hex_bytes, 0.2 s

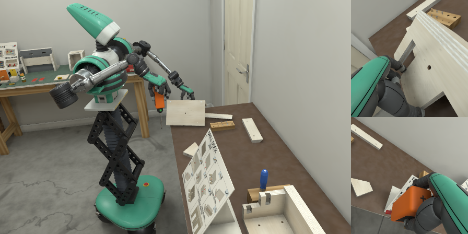R -118 554 1227, 0 100 -1, 100 0 -7, 34, tips 2 19 123, 24 65 125, 7 70 126, -10 43 55, -22 42 51. L 20 894 1837, -4 98 -21, -98 0 17, 55, tips 15 0 125, 15 -96 126, 7 -45 63, -10 -43 56, -22 -42 51. Base. Camera 971, -4 48 88, 100 8 0

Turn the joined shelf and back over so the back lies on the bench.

800800800800800800CD480080080080080080080080080080080080080080080087480577081E7087FF962800800800800800800800800800800800800800800800800800800
